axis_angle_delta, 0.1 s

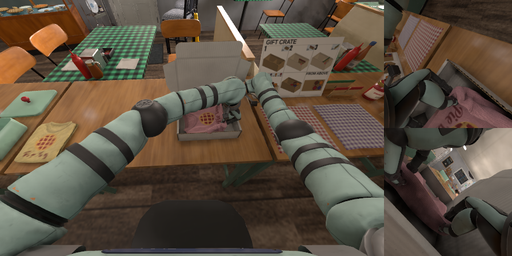R 633 -144 63, 12 38 -92, -5 92 38, 3, tips 12 28 105, 18 43 106, 5 44 106. L 511 -160 60, 12 38 -92, -5 93 37, 3, tips 12 -25 105, 18 -40 105, 3 -41 106. Base. Head 0 47. Camera 147 -2 541, 57 0 -82, 0 -100 0

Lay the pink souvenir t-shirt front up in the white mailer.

right position: -0.1 0.1 0.1; rotation: -0.99 0.16 0.04 0.4; gripper: 0.2; thumb: 0.0 0.0 -0.2; index: -0.1 1.0 0.0; middle: -0.1 0.9 -0.1
left position: 0.0 0.0 0.0; rotation: 0.14 -0.99 0.01 0.4; gripper: 0.1; thumb: 0.1 -0.3 -0.3; index: 0.0 -1.1 0.0; middle: 0.0 -1.4 0.0
